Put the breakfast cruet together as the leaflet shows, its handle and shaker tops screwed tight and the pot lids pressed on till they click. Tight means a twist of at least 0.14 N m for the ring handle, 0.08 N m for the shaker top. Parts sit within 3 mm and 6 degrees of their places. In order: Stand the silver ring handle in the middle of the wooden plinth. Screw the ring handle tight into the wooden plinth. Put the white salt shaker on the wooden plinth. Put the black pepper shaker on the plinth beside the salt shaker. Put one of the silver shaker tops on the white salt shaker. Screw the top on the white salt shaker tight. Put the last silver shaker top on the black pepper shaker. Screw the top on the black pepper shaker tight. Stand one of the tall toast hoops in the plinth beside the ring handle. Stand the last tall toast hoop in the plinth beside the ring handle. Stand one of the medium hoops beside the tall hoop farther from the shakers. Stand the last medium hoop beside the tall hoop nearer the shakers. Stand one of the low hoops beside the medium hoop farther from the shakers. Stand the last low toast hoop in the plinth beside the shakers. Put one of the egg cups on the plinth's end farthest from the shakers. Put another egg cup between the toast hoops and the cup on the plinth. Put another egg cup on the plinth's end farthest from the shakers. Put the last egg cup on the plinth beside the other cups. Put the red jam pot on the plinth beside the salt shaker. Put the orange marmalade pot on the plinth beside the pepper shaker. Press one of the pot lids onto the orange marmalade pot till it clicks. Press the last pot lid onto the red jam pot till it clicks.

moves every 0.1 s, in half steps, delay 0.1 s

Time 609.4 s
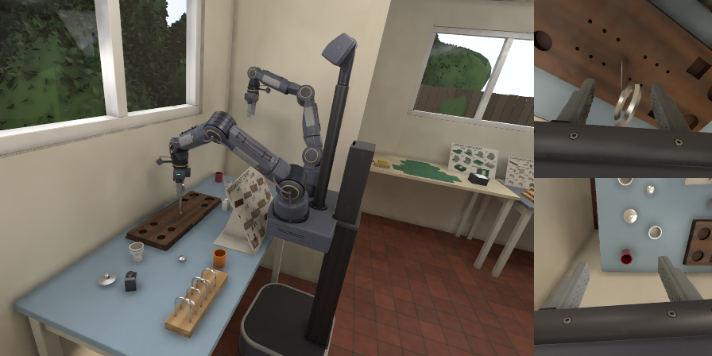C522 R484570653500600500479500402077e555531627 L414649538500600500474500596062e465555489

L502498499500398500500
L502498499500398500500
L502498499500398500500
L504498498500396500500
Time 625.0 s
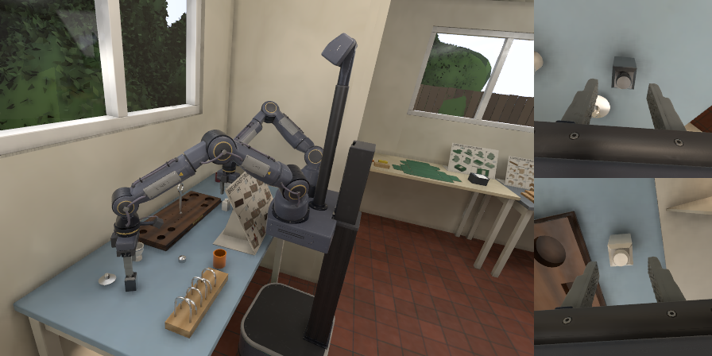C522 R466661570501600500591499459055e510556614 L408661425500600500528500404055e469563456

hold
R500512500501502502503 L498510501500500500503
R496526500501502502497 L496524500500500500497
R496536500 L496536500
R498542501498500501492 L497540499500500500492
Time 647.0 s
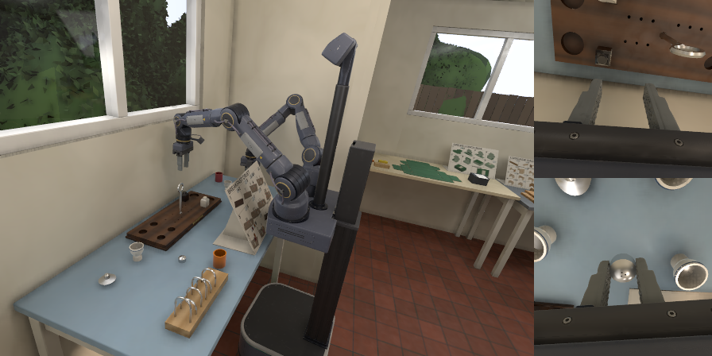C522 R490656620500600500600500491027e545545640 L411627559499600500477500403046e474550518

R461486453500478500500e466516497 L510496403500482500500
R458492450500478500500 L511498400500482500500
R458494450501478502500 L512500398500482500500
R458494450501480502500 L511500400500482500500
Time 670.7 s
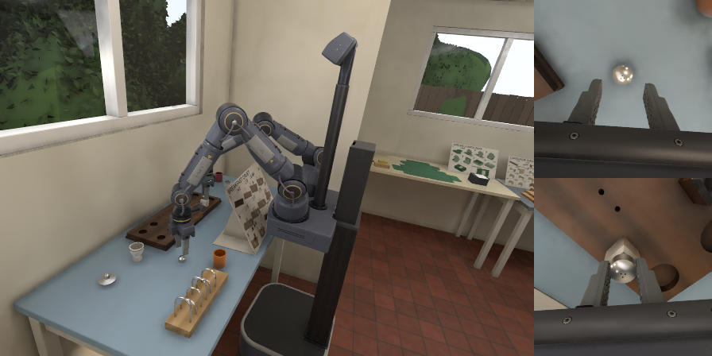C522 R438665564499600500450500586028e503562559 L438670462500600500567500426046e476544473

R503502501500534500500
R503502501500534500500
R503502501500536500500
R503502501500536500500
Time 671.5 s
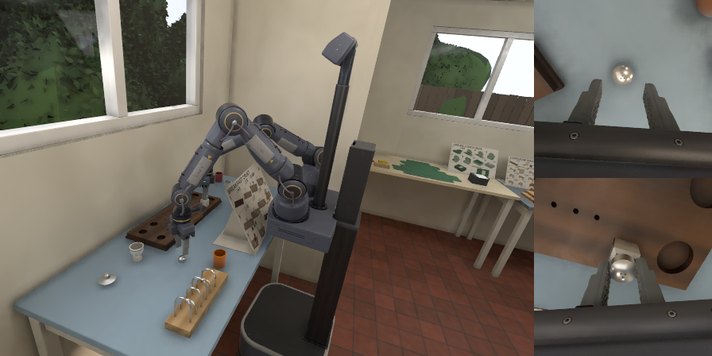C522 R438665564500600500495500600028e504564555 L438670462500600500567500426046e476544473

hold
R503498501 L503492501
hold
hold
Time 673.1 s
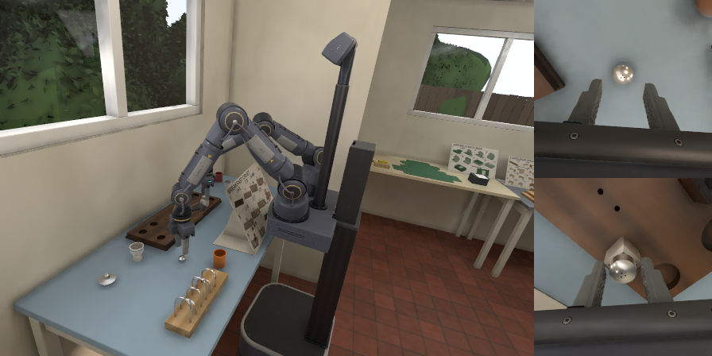C522 R438666564500600500439500579039e503563559 L437670462500600500567500426046e476543473

R503498501500394500500
R501498502500396500500
R503498501500394500500
R504498500500394500500
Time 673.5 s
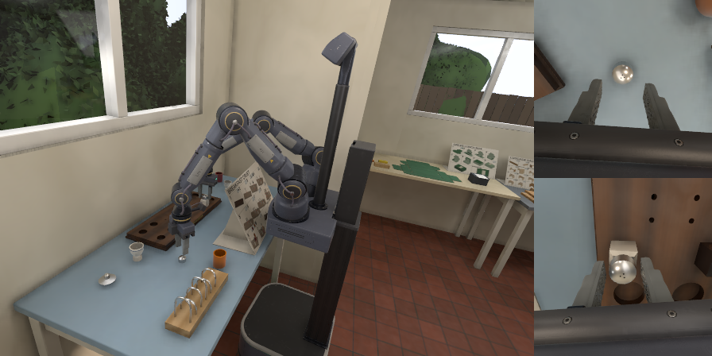C522 R438665564500600500401500510039e502561566 L437670462500600500567500426046e476543473

R505498502500394500500
R503498501499396498500
R503498501499394498500
R503498501498396501500
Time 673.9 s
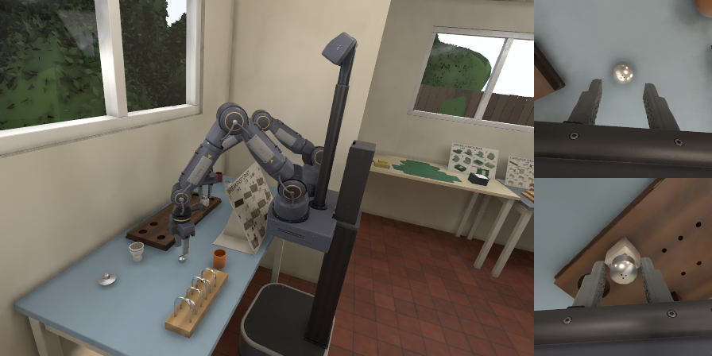C522 R438665564500600500424500435039e501560573 L438670462500600500567500426046e476543473

R503498501498394501500
R503498501500392500500
R503498501500396500500
R503498501500396500500
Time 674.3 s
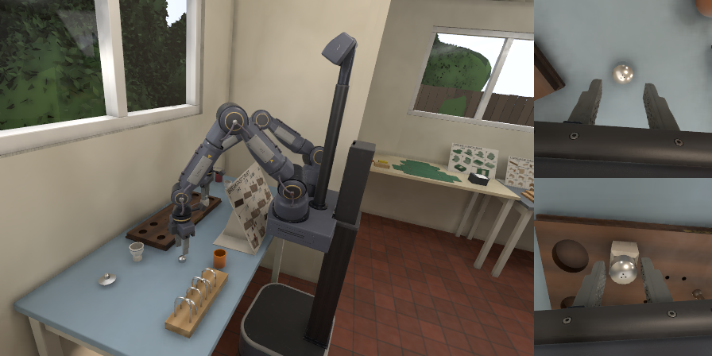C522 R438665564500600500495500400039e500561581 L437670462500600500567500426046e476543473

R503498501500394500500
R503498501500394500500
R503500501500394500500
R503500501500392500500
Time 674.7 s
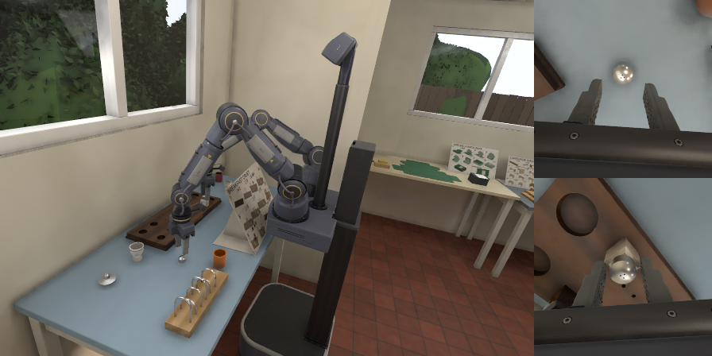C522 R438665564501600500568500427039e499562587 L437670462500600500567500426046e476543473

R503500501500392500500
R503498503500396500500
R503498501498414501500
R503498501498434501500
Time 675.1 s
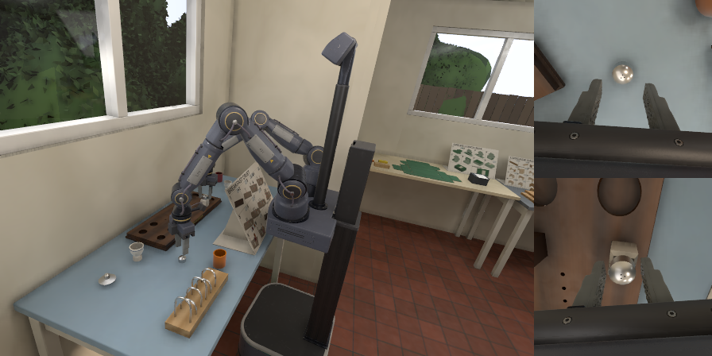C522 R438665564501600501600499498039e498565593 L437670462500600500567500426046e476543473

R503498501500462500500
hold
hold
R503498501500500500461
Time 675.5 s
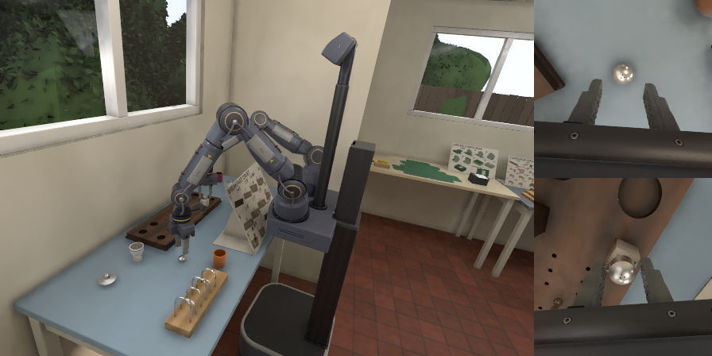C522 R438665564501600500598499521039e498566595 L437670462500600500567500426046e476543473

hold
hold
hold
hold
hold
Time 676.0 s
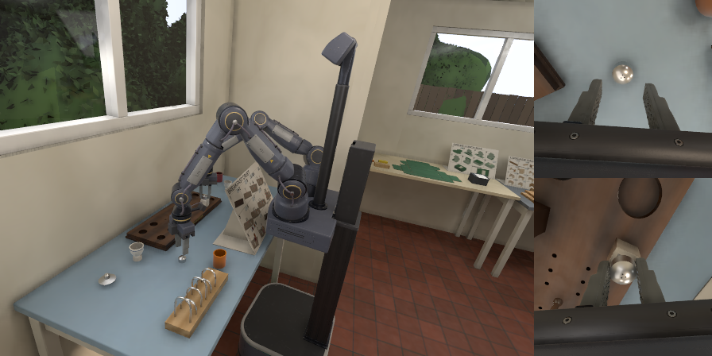C522 R438665564501600500598499521028e498566595 L437670462500600500567500426046e476543473

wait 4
R504502500
hold
hold
R504502500500504500500
R504502500500510500500
R504502500500516500500
R504502500498524501500
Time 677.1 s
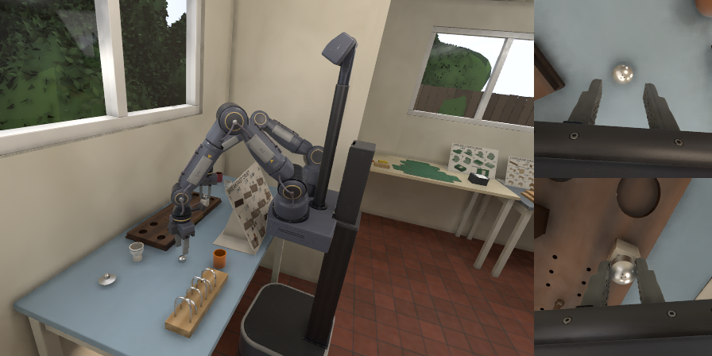C522 R438665564500600501598500518028e498566595 L438670462500600500567500426046e476543473

R503502501498528501500
R503502501500530500500
R503502501500530500500
R503502501500530500500
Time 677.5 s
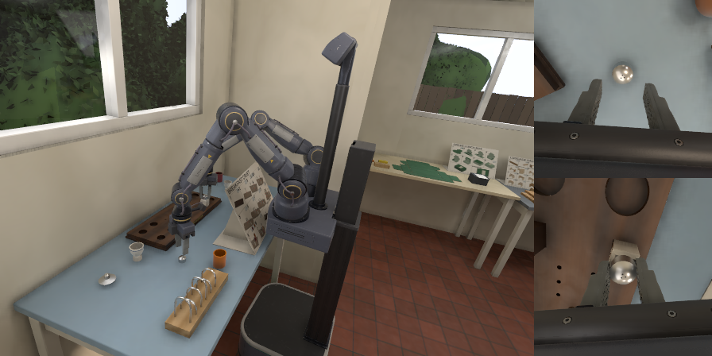C522 R438665564500600500600500498028e498565594 L438670462500600500567500426046e476543473

R503502501500530500500
R503502501500530500500
R503502501500530500500
R503502501501530502500
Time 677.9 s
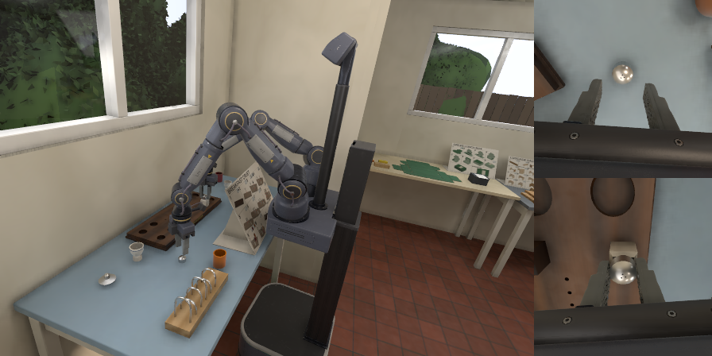C522 R438665564501600500597499476028e498565592 L438670462500600500567500426046e476543473

R503502501501532502500
R503502501500530500500
R503502501500530500500
R503502501500530500500
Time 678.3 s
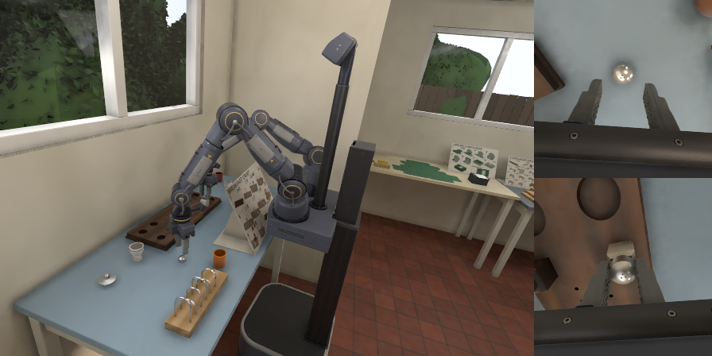C522 R438665564501600500589499455028e498564591 L438670462500600500567500426046e476543473

R503502501500530500500
R503502501500530500500
R503502501501532502500
R503502501501530502500
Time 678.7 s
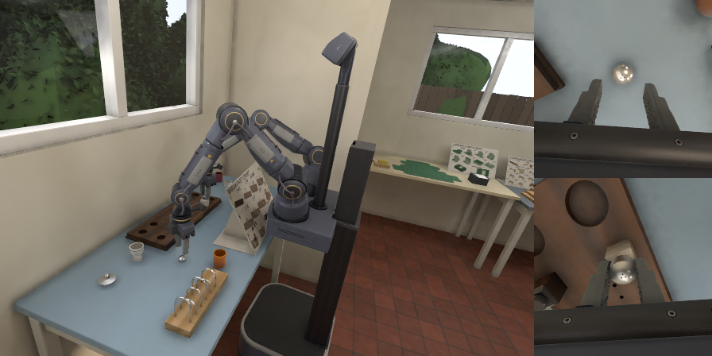C522 R438665564501600499577499436028e498563589 L438670462500600500567500426046e476543473

R503502501502530499500
R503502501502530499500
R503502503500528500500
R503502503501520502500
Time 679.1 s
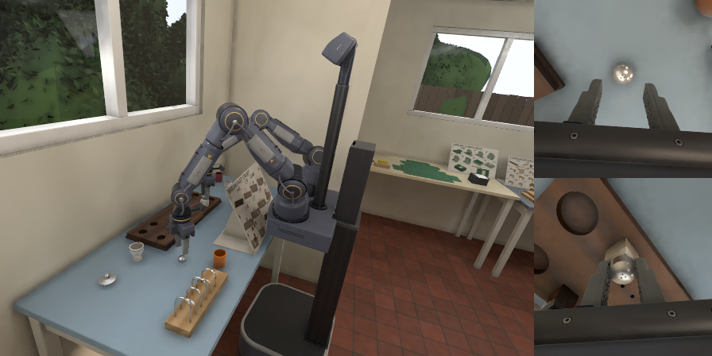C522 R438665564501600500561499421028e499563587 L437670462500600500567500426046e476543473

R503498501500494500500
hold
hold
hold
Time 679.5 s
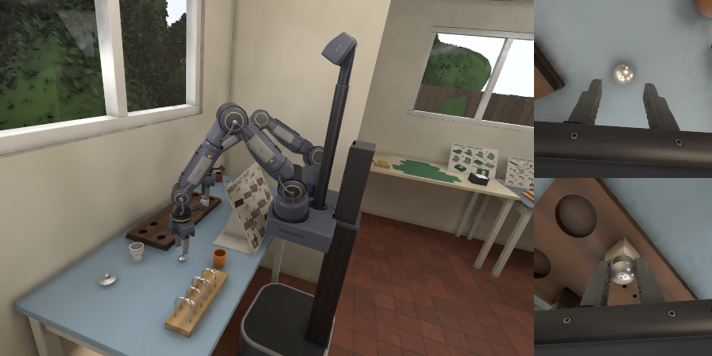C522 R438665564501600500559499419028e499562587 L437670462500600500567500426046e476543473

hold
R502496499500506500500
R502494499500512500500
R502494499500512500500
R502496499500512500500
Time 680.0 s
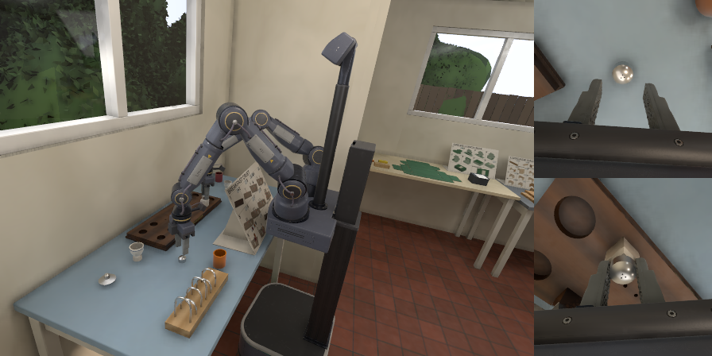C522 R438665564501600500555499417028e499562586 L437670462500600500567500426046e476543473

R503496501500514500500
R504496500498514501500
R504496500498512501500
R503496501500508500500
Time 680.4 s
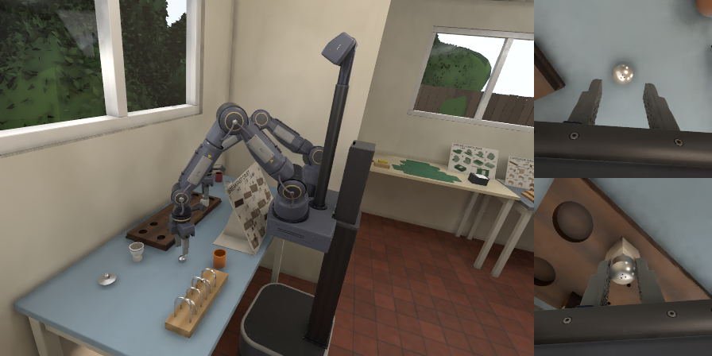C522 R438665564501600500547499412028e499562586 L437670462500600500567500426046e476543473

R502496499500506500500
R502496499500504500500
R503496501500506500500
hold
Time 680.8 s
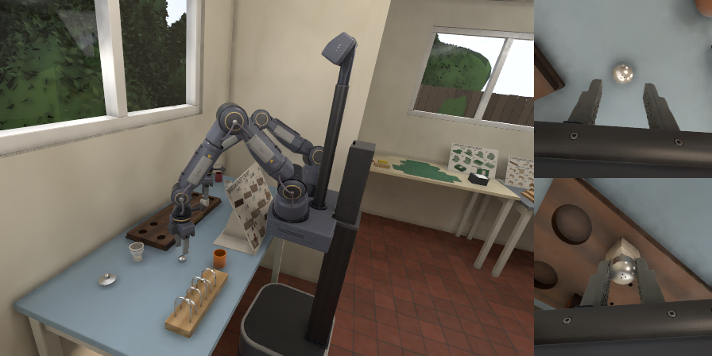C522 R438665564501600500543500410028e499562585 L438670462500600500567500426046e476543473

R503496501498506501500
R503496501500506500500
R503496501500506500500
R503496501500506500500
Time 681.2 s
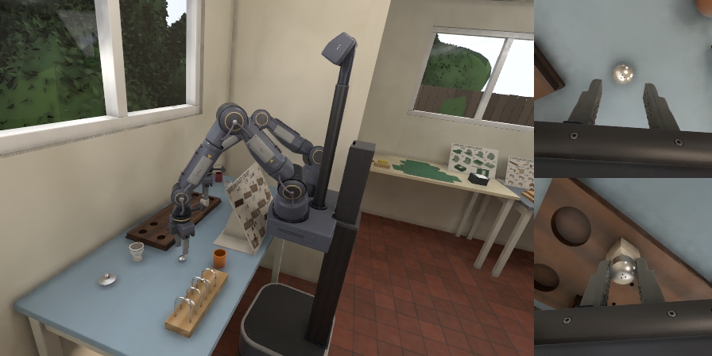C522 R438665564501600500540500408028e499562585 L437670462500600500567500426046e476543473

R503498501500506500500
R503498501500506500500
R503498501500506500500
R503496501500508500500
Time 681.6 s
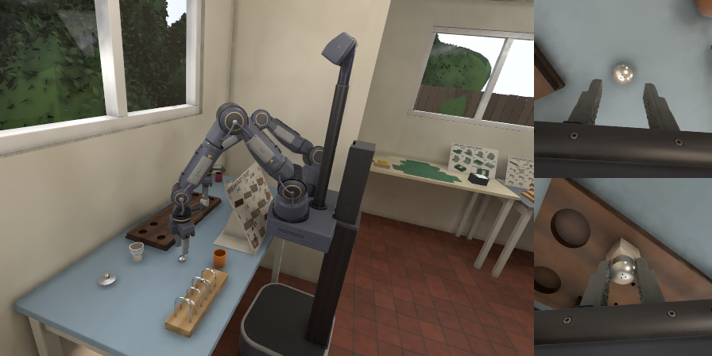C522 R438665564501600500536500407028e499562585 L438670462500600500567500426046e476543473

R503496501500510500500
R503498501500510500500
R503498501500498500500
hold
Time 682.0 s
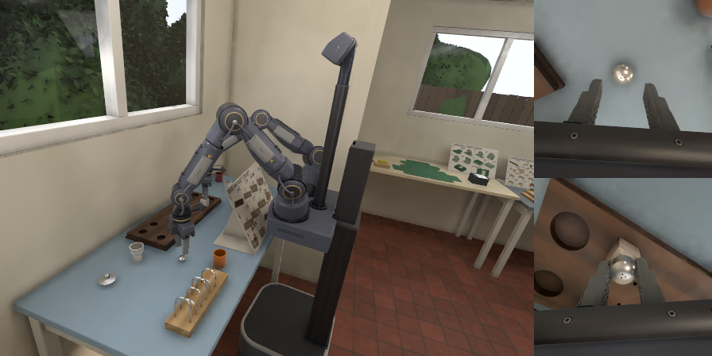C522 R438665564501600500531500405028e499562584 L437670462500600500567500426046e476543473

hold
hold
hold
R503496501500504500500
R503494501500506500500
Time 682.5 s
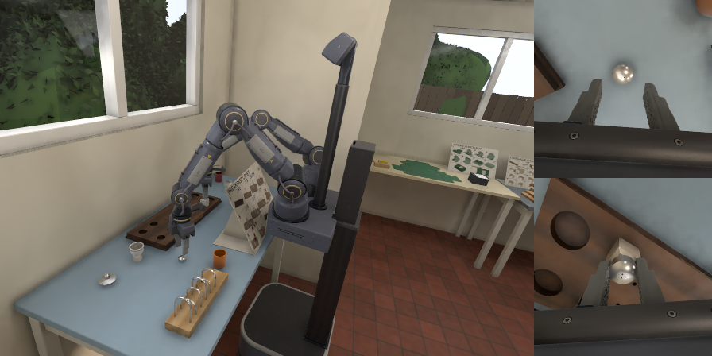C522 R438665564501600500533500406028e499562584 L437670462500600500567500426046e476543473

R503494501500506500500
R503496501500508500500
R503494501500510500500
R503494501501508502500
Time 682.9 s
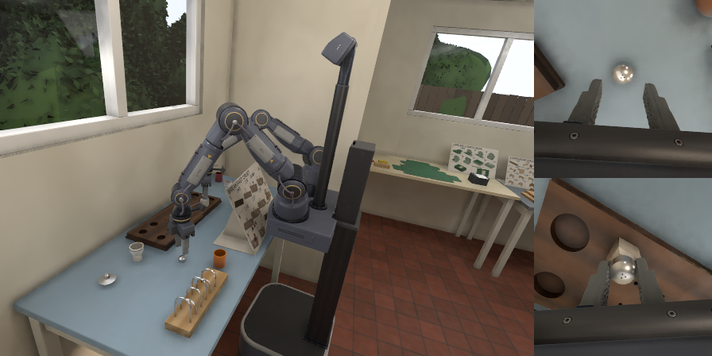C522 R438664564501600500529500404028e499561584 L437670462500600500567500426046e476543473

hold
hold
hold
R503498501500500500500 L503494501
hold
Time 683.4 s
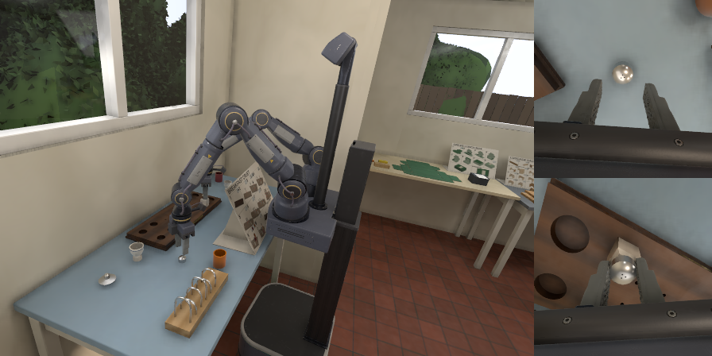C522 R438664564501600500527500404028e499561584 L437670462500600500567500426046e476543473

L503496501
hold
R503498501500500500518
hold
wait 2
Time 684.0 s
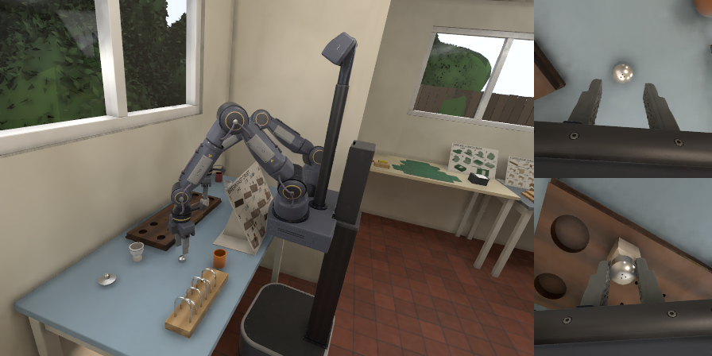C522 R438664564501600500527500404033e499561584 L438669462500600500567500426046e477543473

hold
hold
R503496501500500500464 L503502501500500500503
R503488501500502500500 L501508502
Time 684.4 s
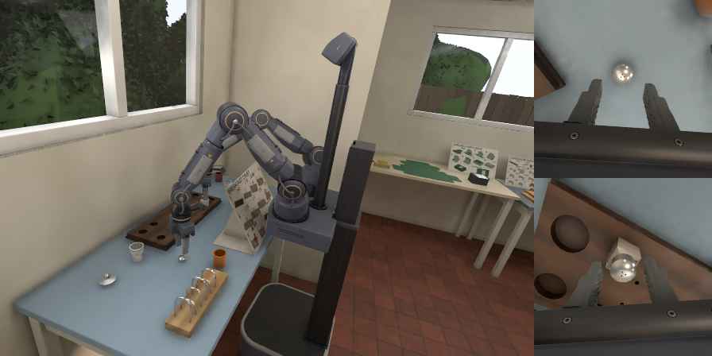C522 R438664564501600500527500404046e499561584 L437669462500600500567500426046e477543473

R503480501498502501478 L500518500
R503474501 L503526501
R503470501500502500493 L503532503500500500493
R504468498 L502532504
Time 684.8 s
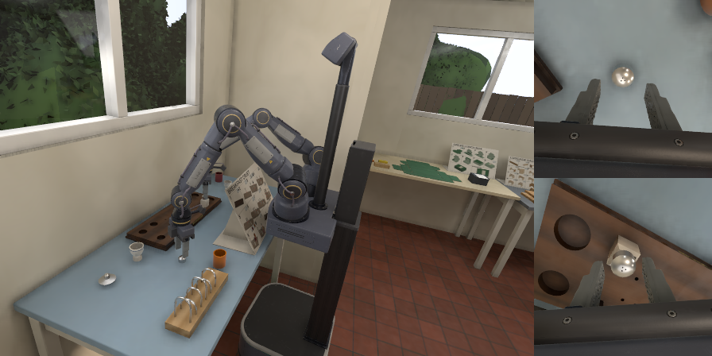C522 R438661564501600500526499403035e500559584 L437674462500600500567500426049e474546473

R504472500500500500507 L502528504
R503478501 L502520504
R503484503 L503514503
hold
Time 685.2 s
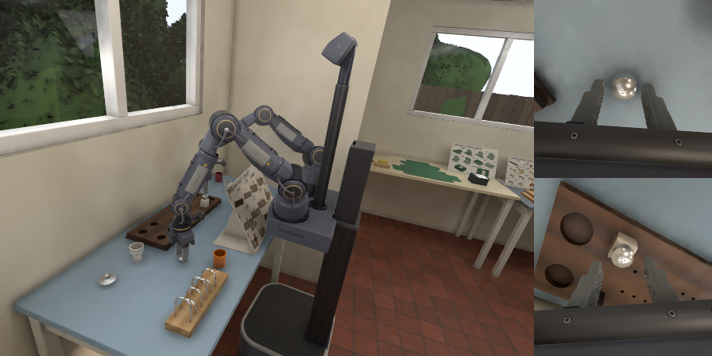C522 R438655564501600500526500403046e502556584 L437680463501600500567499426042e470551473

hold
L503498501501500502460
L503498501500500500460
L503498501500500500472
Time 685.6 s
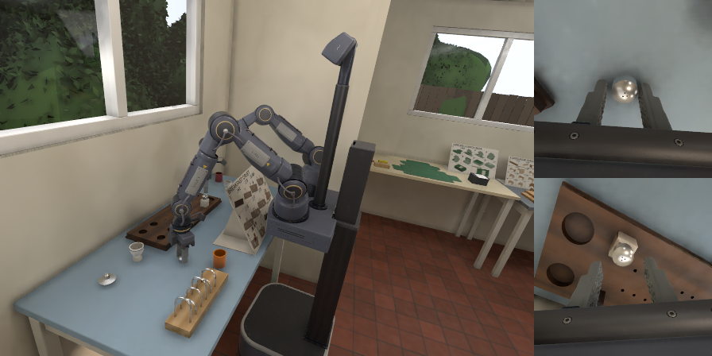C522 R438654564501600500526499403046e502556585 L437681463500600500567500426028e470551472

R503498501 L503498501
hold
hold
hold
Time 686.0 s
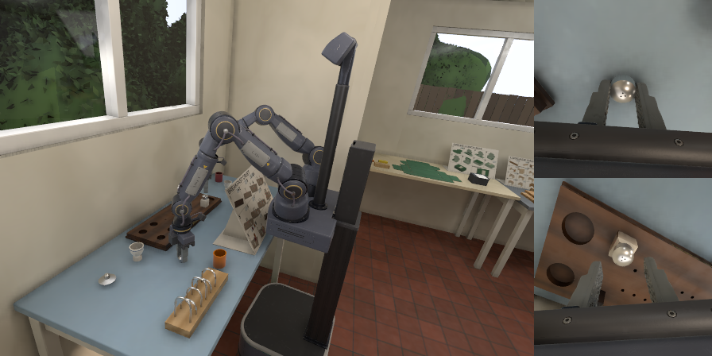C522 R438654564501600500526499403046e502556585 L437681463500600500567500426028e470551472

hold
hold
L503500501
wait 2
R503492507500496500503 L503480501
R505484517500492500510 L504456498
R509478531501486502500 L504430500
R511476541501484502517 L502414504
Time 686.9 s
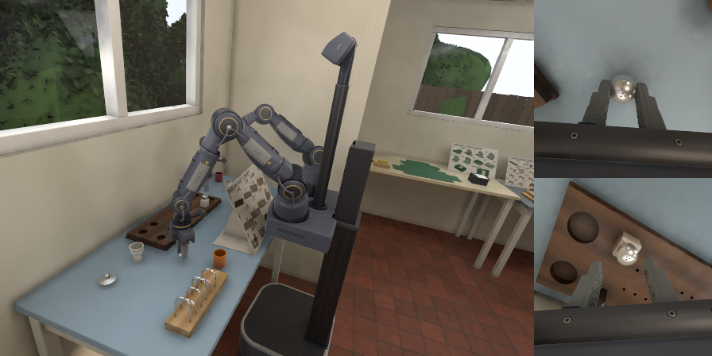C522 R439652566501600500530500405046e503555586 L438675462500600500567500426028e472548473

R510474546498482501500 L494404511498498501500
R511474547498480501507 L488402522498496501500
R508476546499480503500 L476412542500488500500
R508482540498480505503 L467424555500480500500
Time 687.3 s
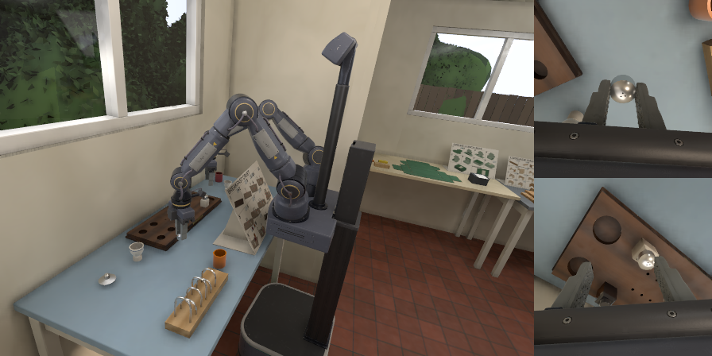C522 R440647576500600499543499410068e507551593 L435655466499600499569500428028e484536476

R506488530494482507500 L458438567499478498500
R504490526492482508504 L454442573500478500500
R502492525492482508500 L454442573500480500500
R503492527494482507504 L454440573500480500500
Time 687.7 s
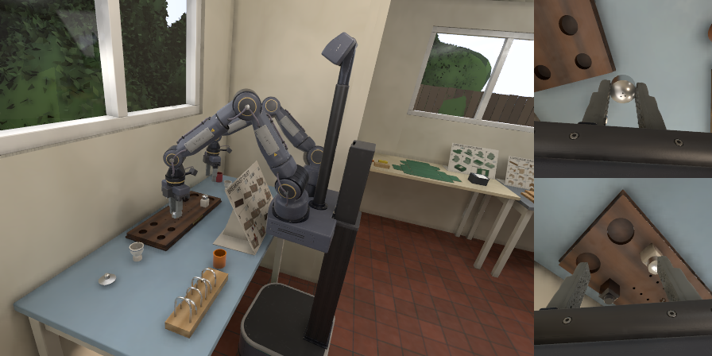C522 R441645582495600495556498417075e510548601 L426641481500600499580500440028e487532484

R501492530492482508500 L458444576500478500500
R502494532492482508504 L464452580501478502500
R504494531492482508500 L471462588501478502500
R504492531492482508504 L479474595500476500500
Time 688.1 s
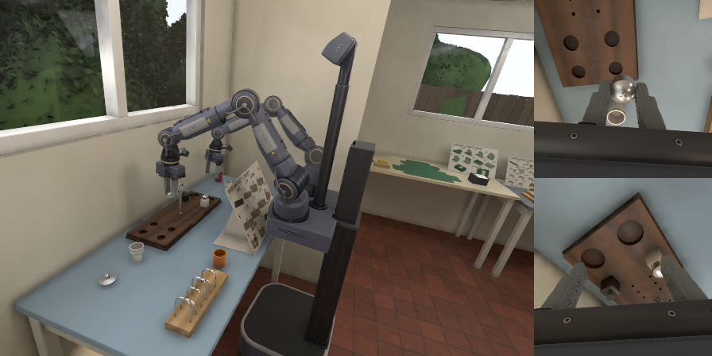C522 R441643589491599488567497426083e513547609 L416629498500600499589500454028e486533493

R505492533492482508500 L490484602500476500500
R505492533492482508504 L497494603501476502500
R506492530492484508500 L498502600501478502500
R505492528492482508503 L497506603502476499500
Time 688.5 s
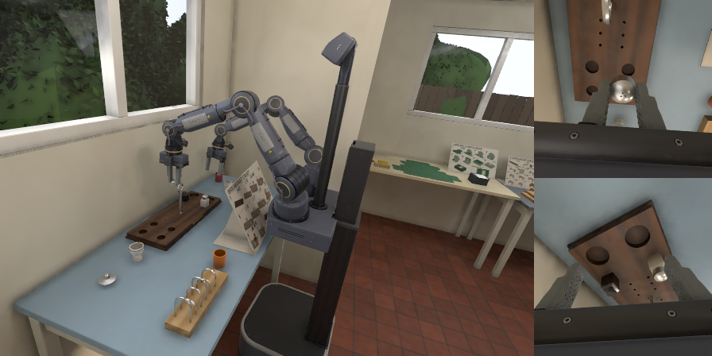C522 R441642596487597481577497436091e517548617 L414627520500600499596500472028e484535504

R504494526492482508500 L495504604502476499500
R504492524493482509504 L496500606500476500500
R503492523493482509500 L498494605501478502500
R502494521492484508503 L498492600501478502500
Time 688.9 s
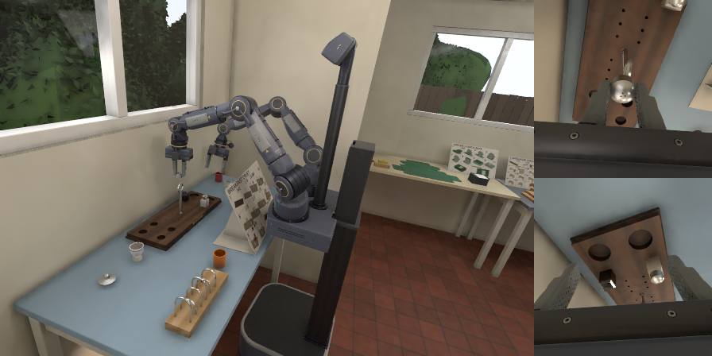C522 R442641602485595474585499447098e521549625 L412628543501600499599499489028e482541518

R498496522490486506500 L496502599500474500500
R495498524485486506503 L495520597500472500500
R491500521483488507500 L494552580501476502500
R491502515483488507503 L493580555503478501500
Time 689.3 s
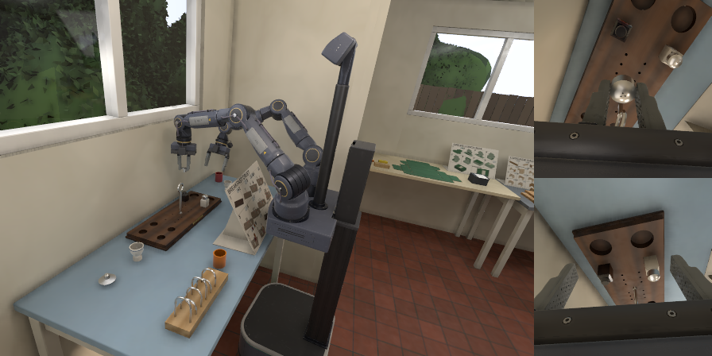C522 R441640607483591463590499457104e523554632 L411630565500600499600500509028e480551531

R490502508483488507500 L493594535503480501500
R490502506483488507500 L494598522501484502500
R492502506485490506500 L498586510
R493502505490492506500 L501576502502496499500
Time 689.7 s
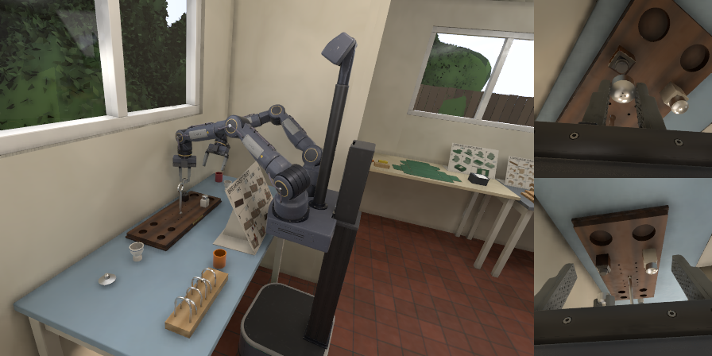C522 R438641610483585451594499466107e522561638 L410651573500600499598500522028e476564538

R494500502493494505500 L501554497
R496498502494496502500 L502534495
L503516497
hold
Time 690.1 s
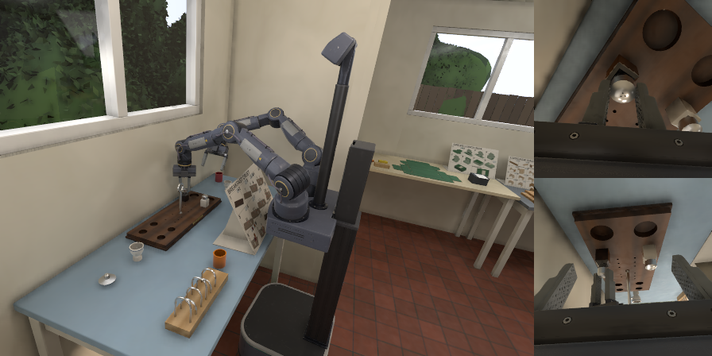C522 R437641611483582445595500470107e521566641 L410662573501600500597499523028e473570540

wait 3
L501498497
R500498496 L500498496
hold
hold
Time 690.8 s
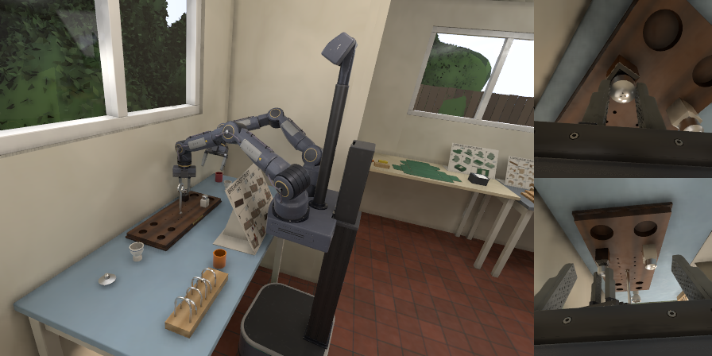C522 R437641610483582445595500470107e521566641 L409662573501600500597499523028e473571540

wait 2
R501498497 L501500497
L501502497
L501502497
L501502497
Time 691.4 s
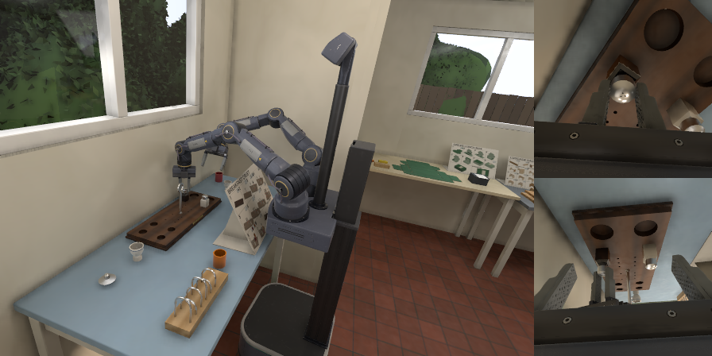C522 R437641610483582445595500470107e521566640 L409662573501600500597499523028e473571540

hold
L501502497
L501504497
L501504497
L501502497
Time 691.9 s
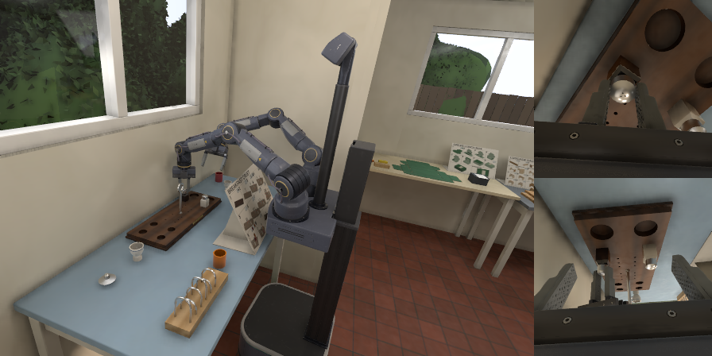C522 R437641610483582445595500470107e521566640 L409663572501600500597499523028e473572540

L501496497
hold
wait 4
L503496497498506501500
L503498497498520501500
